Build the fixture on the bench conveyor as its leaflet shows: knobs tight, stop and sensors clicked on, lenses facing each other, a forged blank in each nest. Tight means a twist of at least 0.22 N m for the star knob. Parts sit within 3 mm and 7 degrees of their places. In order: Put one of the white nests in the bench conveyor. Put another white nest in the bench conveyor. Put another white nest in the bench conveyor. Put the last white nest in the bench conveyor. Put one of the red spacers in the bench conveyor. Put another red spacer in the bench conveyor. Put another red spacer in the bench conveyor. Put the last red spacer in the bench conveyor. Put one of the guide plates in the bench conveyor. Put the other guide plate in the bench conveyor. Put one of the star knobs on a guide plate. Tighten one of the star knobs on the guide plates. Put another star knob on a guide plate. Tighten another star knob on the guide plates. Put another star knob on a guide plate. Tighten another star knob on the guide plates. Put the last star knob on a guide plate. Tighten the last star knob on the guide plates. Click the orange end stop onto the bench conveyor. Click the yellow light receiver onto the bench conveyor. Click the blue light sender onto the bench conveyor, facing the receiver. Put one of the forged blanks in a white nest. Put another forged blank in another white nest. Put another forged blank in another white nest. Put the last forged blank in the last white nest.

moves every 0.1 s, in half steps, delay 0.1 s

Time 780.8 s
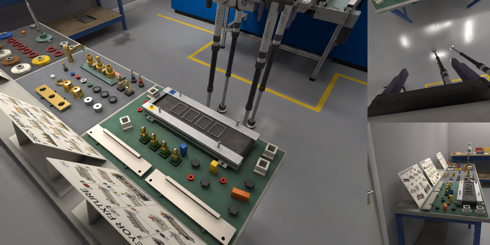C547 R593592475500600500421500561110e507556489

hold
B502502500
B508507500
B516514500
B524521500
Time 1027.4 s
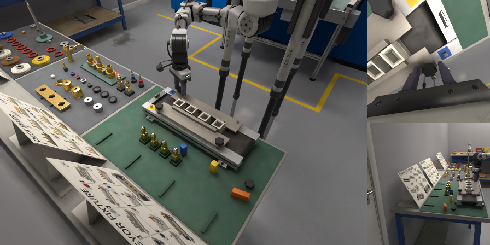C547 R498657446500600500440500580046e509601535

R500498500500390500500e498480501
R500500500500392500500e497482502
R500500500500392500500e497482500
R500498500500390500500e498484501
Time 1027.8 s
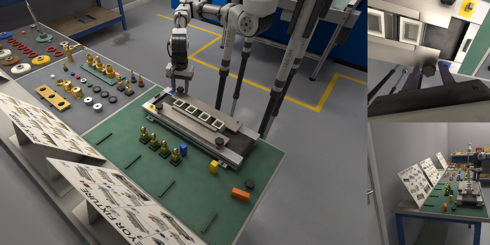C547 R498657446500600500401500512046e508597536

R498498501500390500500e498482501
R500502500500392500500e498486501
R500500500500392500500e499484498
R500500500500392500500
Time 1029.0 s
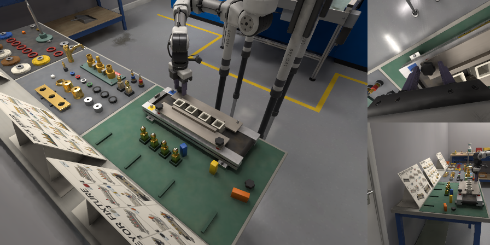C547 R498656446500600500566500425046e507588535

R500500500499476498500
hold
R500500500500500500460
R500500500500500500460
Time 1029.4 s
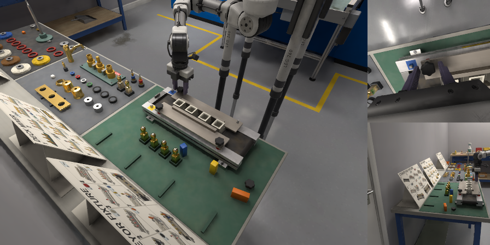C547 R498656446500600500580500440046e507587535

R500500500500500500460
R500500500500502500460
R502500499500500500490
R502500499500500500490
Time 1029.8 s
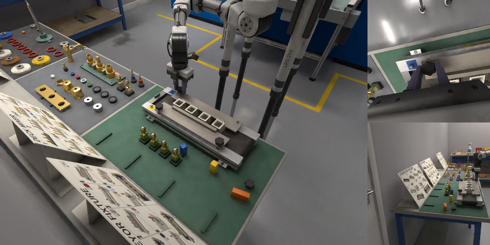C547 R498656446500600500579500439032e507587535

R502500499500508500490
R502500499500546500500
R500500497500584500500
R500500497500604500500
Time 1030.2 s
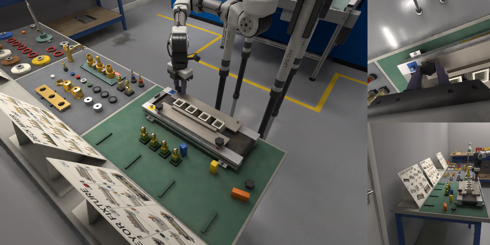C547 R498656446500600500564500423032e507587535

R500500497500610500500e499510498
R500500497500612500500e499506498
R500502497500610500500
R500502497500610500500
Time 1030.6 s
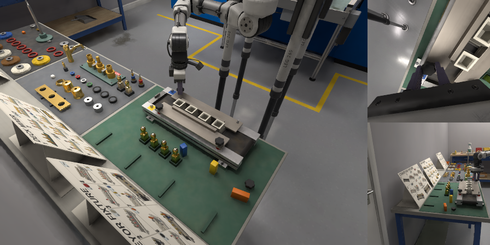C547 R498656446500600500490500401032e508590536

R500502497500610500500
R502502496500610500500
R502502496500610500500e499510498
R501502494500610500500
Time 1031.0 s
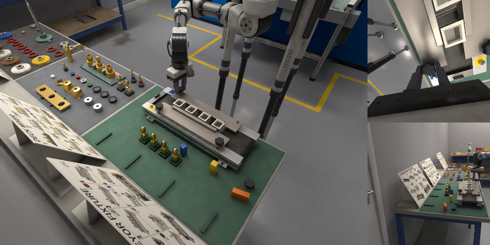C547 R498656446500600500422500438032e508593536

R499502496500610500500
R499502496500612500500
R499502496500612500500e500516500
R499502496498610501500e502514499
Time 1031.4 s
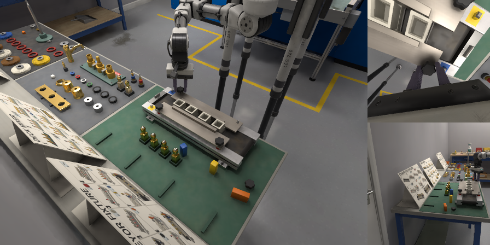C547 R498656446500600501401500514032e508596536

R499502496498610501500e502518499
R499502496498610501500e502520499
R499502496498610501500e503522498
R499502496498610501500e503522498
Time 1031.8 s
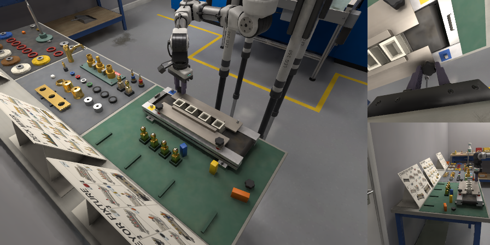C547 R498656446500600501449500586032e509601536

R498502497498612501500e503522498
R498502497500612500500e503522498
R498502497500610500500e502522496
R498502497500610500500
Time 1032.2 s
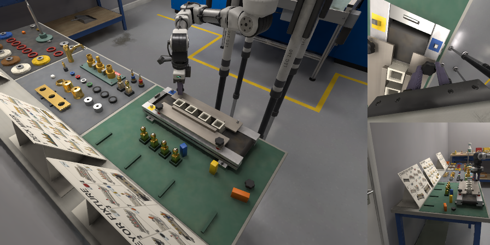C547 R498656446501600500518500598032e509604536

R498500497500610500500
R499500498501610502500
R499500498501604502500e502520496
R499500498500566500500e500510497
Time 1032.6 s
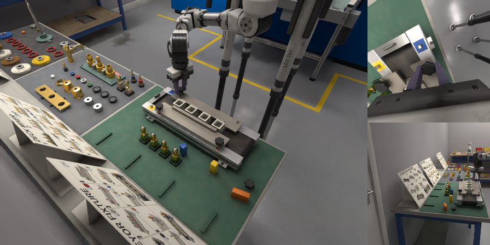C547 R498656446500600500587500549032e510611535

R499500498500526500500
hold
hold
R499500498500500500514
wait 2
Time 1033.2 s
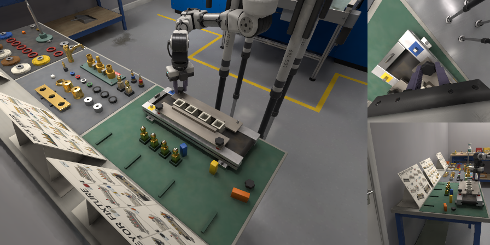C547 R498656446500600500592500538032e510611534

hold
hold
hold
R498500501500492500500
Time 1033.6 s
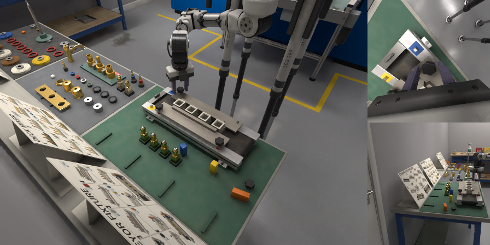C547 R498656446500600500592500538046e510611534

R500500500500456500500
R500500500500416500500
R500500500500396500500e496474505
R500500500500392500500e496470505
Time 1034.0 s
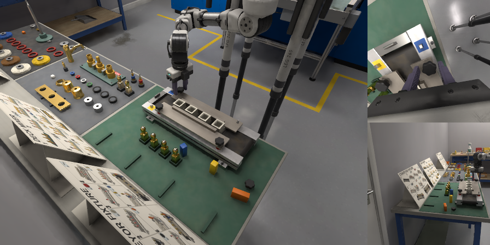C547 R498656446500600500569500573046e510610535

R500500500500390500500e497474502
R500500500500390500500e497478502
R500500500500392500500e497480502
R500500500500392500500e497480502
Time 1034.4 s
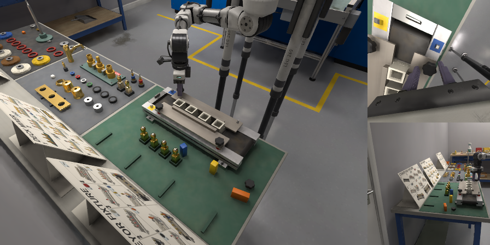C547 R498656446500600500495500600046e509604535

R500500500500390500500e497480500
R500500500500390500500e497480500
R500500500500392500500e497480500
R500500500500392500500e497482500
